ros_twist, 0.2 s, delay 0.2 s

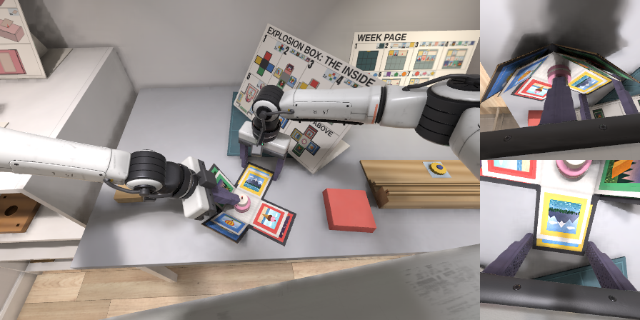R 492 -138 12, 0 0 -100, 60 80 0, 97. L 386 -39 51, 8 -59 -81, 99 13 0, 0. Base. Head -10 54. Camera 141 -12 565, 58 -10 -81, -17 -98 0

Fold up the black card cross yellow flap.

right_twist: {linear: {x: -0.022, y: 0.018, z: 0.095}, angular: {x: 0.00, y: 0.00, z: 0.00}}
right_gripper: {position: 0.094}
left_twist: {linear: {x: 0.000, y: 0.000, z: 0.000}, angular: {x: 0.00, y: 0.00, z: 0.00}}
left_gripper: {position: 0.000}
cmd_vel: {linear: {x: 0.000, y: 0.000}, angular: {z: 0.00}}
head: {pan: 0.00, tilt: 0.00}
